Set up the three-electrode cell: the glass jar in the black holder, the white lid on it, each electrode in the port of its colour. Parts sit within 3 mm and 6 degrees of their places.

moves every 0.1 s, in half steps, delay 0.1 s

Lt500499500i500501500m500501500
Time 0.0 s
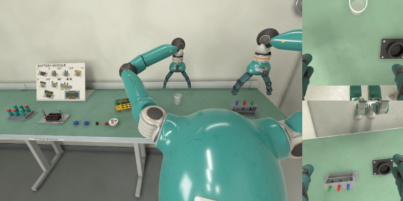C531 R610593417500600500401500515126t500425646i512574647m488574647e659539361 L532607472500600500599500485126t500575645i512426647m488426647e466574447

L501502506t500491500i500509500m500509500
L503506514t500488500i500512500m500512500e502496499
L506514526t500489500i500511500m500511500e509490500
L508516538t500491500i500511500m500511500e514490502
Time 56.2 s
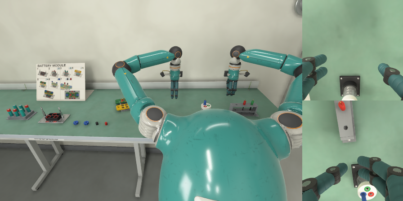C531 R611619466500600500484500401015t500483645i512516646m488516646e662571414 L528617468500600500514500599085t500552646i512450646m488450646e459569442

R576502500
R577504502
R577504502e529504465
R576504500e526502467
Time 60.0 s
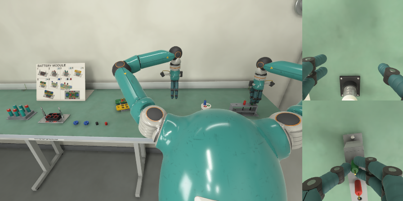C531 R648636466500600500484500401002t500490645i512510646m488510646e679579398 L528617468500600500514500599085t500552646i512450646m488450646e459569442

Rt500509497
hold
hold
R500496500i500494498
R500492500
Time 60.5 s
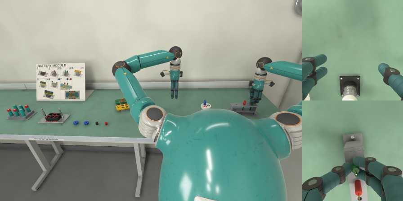C531 R648636466500600500484500401001t500491645i512509646m488510646e679579398 L528617468500600500514500599085t500552646i512450646m488450646e459569442

R500486500
R500482500
R500478500
R500474500
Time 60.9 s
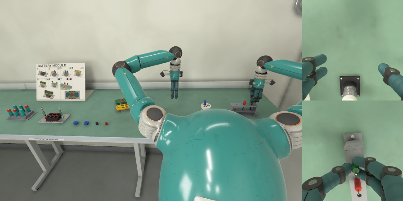C531 R648634466500600500484500401001t500491645i512509646m488510646e679578398 L528617468500600500514500599085t500552646i512450646m488450646e459569442

R499470498
R499468498
R499466498
R500466500
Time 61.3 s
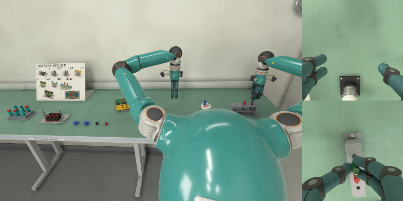C531 R648627466500600500484500401001t500491645i512509646m488510646e678576398 L528617468500600500514500599085t500552646i512450646m488450646e459569442

R500466500
R503464501
R501454502
R498448501
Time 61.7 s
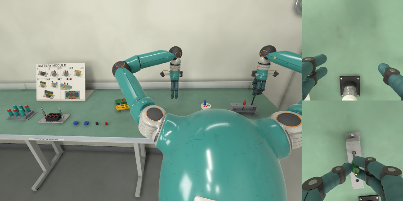C531 R648619466500600500484500401001t500491645i512509646m488510646e677574398 L528617468500600500514500599085t500552646i512450646m488450646e459569442

R494450501e487478506
R491454500
R481466498
R470478497
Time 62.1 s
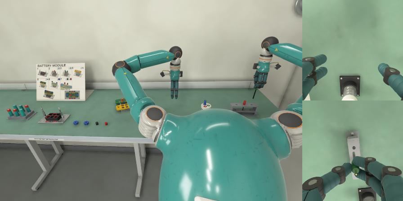C531 R647608466500600500484500401001t500491645i512509646m488510646e674570400 L528616468500600500514500599085t500552646i512450646m488450646e459569442

R459490498
R450498498
R445500498
R445500498
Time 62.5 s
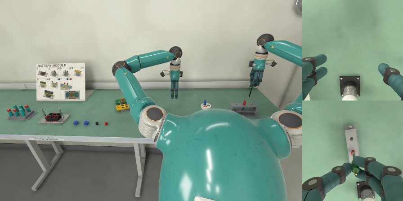C531 R639606465500600500484500401001t500491645i512509646m488510646e672569402 L528617468500600500514500599085t500552646i512450646m488450646e459569442

R447500497
R447500497
R446502496
R446502496e481490516
